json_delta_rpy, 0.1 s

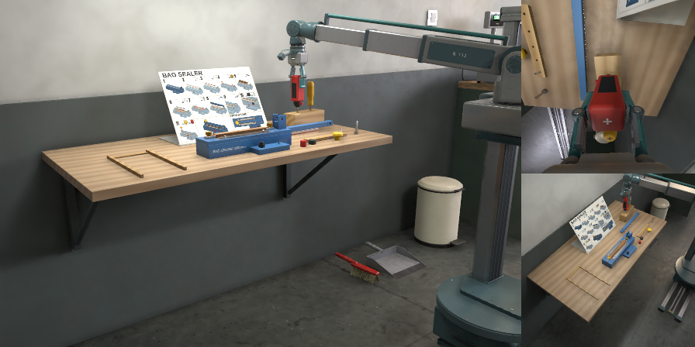R 328 -798 1011, 0 2 -100, 13 -99 -2, 41. Base. Camera 1687 866 1227, -55 -79 -27, -82 58 -1

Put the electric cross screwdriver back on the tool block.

{"arm": {"grip": 0.31}}
